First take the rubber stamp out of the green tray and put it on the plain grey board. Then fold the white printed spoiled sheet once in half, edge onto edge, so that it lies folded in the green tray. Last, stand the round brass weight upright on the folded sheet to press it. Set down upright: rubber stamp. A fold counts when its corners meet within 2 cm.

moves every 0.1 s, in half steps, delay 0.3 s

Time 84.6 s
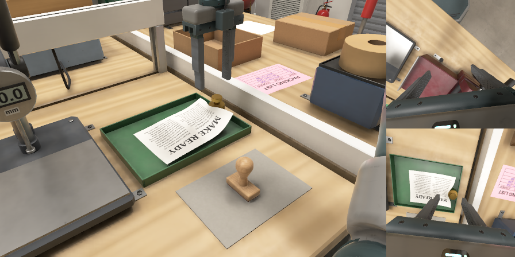C535 R511578406500600500581500558071e578507353 L383546260500600500482500402128e442515211

R506566500
R504560498
R504544498
R504530498
R504518498
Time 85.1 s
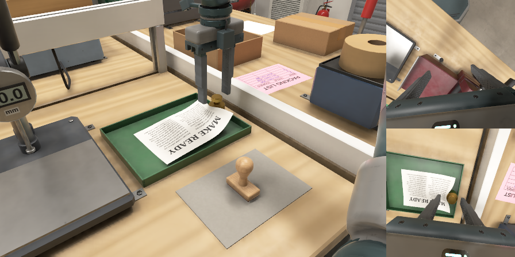C535 R512589407500600500581500558064e579511355 L383546261500600500482500402128e442515211

R502514498500500500497
R502512498
R502512498
R502512498
R504510498
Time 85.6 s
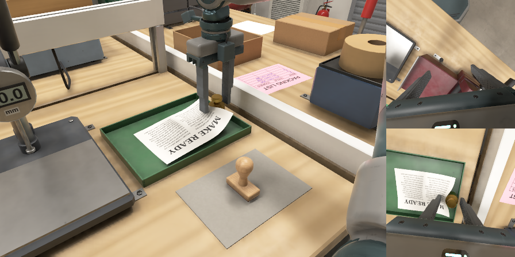C535 R512595407500600500581500558061e580513356 L383546260500600500482500402128e442515211

hold
R502502498500500500497
R502500498500500500497
hold
hold
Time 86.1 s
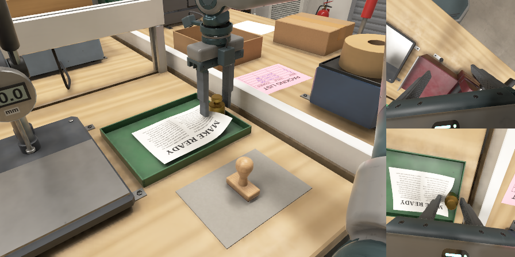C535 R512598407500600499581500558061e580514357 L383546260500600500482500402128e442515211

hold
hold
R496494496502500500497
R492492494
R490490492
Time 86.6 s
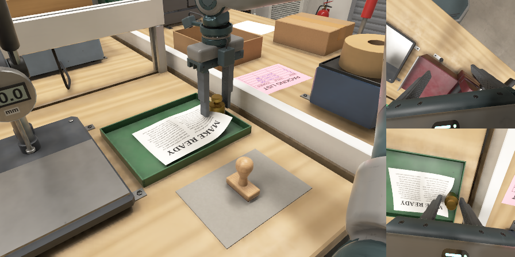C535 R512598407500600499581500558058e580514357 L383546260500600500482500402128e442515211

R490488490500500500505
R490488490
R489488487500500502504
R487490487
R487494485500500500503
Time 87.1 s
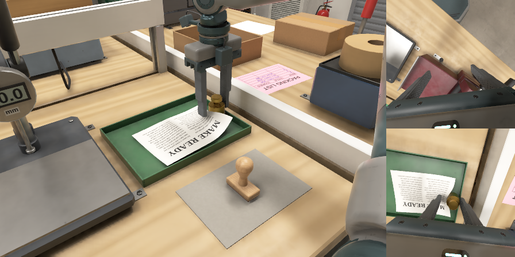C535 R511597406500600500581500558060e579513357 L383546260500600500482500402128e442515211

R487496487500500500500
R487496487
hold
hold
hold
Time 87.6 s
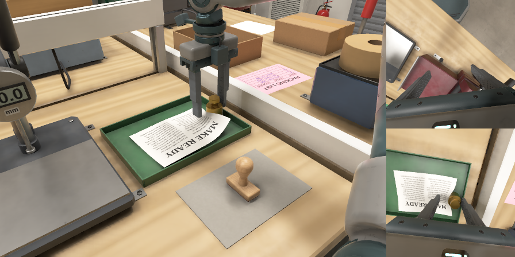C535 R508596404500600500581500558067e578512357 L383546260500600500482500402128e442515211

R500498496
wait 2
R496500494
R494502492
R494506492
R496510494
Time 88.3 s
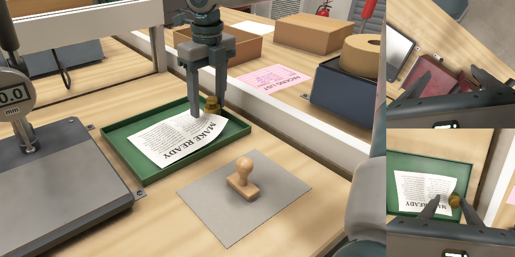C535 R507596403500600500581500558067e578512357 L383546260500600500482500402128e442515211

R498514496
R500518498500500500497
R502518500
R506516500500500500496
R508514502
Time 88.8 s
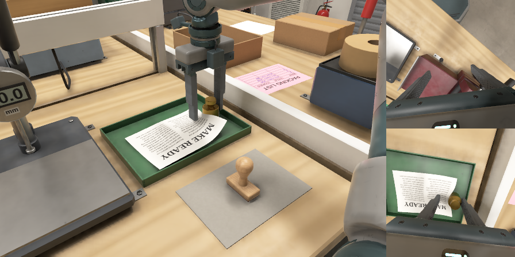C535 R506597402500600500581500558067e577512358 L383546260500600500482500402128e442515211

R508514502500500502495
R508514502
R508514502
hold
hold
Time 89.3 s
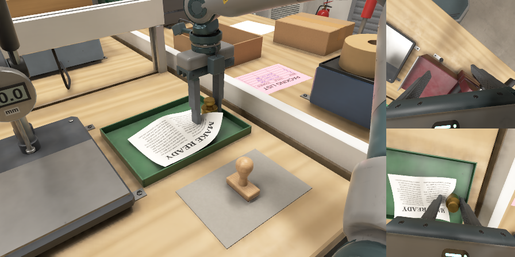C535 R507601403500600500581500558055e577514358 L383546260500600500482500402128e442515211

hold
hold
hold
hold
R502498498
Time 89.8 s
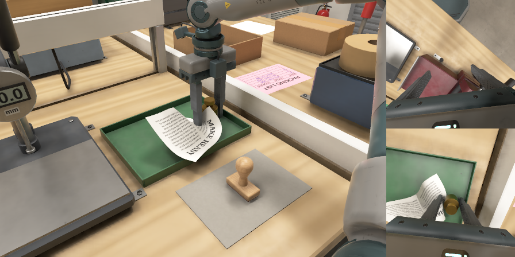C535 R507603403499600499581501558055e578515359 L383546261500600500482500402128e442515211

R502498498500500500508
R500494496
R498490494500500500504
R496484494
R496482494502500500503
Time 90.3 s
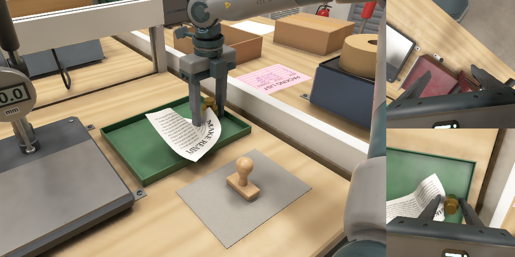C535 R508603404500600499581501558063e578515359 L383546260500600500482500402128e442515211

R496480494
R496480494500500500504
R496474494
R496466496
R498458496
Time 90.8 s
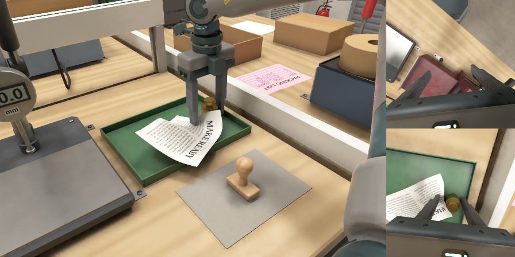C535 R507601403500600500581500558075e578514358 L383546260500600500482500402128e442515211

R498450496500500500504
R500446496
R500446496
R502458498e498496498
R502474498e498500502 Le498498496
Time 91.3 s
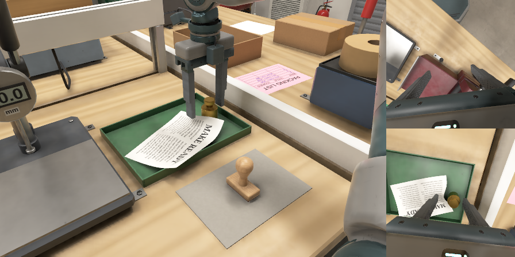C535 R506593402500600499581501558079e577511357 L383546260500600500482500402128e442515211

Re498504504
hold
hold
hold
R490478492502498500497
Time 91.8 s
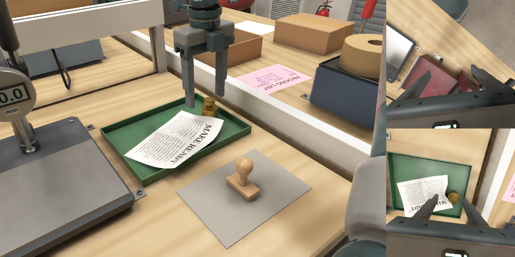C535 R506588402500600499581501558079e577510356 L383546260500600500482500402128e442514210

R475462481502496500500
R442464461502486500500
R412480442500476500500
R405498438500472500500
R410506442500474500500
R422508449500476500500
